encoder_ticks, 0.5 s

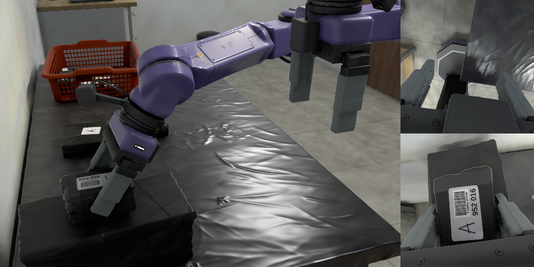R joints 86 13 91 42 52 66 12, 783 -136 137, 57 4 -82, 7 -100 0, 79. L joints 147 -2 42 81 4 -87 70, 488 -7 292, 0 0 -100, 0 -100 0, 94. Torso joints 677. Camera 788 421 501, -27 -85 -44, -95 30 -1
3029,2194,3088,2527,2641,2804,2189,79,3721,2022,2526,2971,2099,1061,2839,94,677

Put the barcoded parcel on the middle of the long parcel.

3017,2199,3085,2535,2637,2791,2202,69,3720,2022,2526,2971,2099,1061,2839,94,677
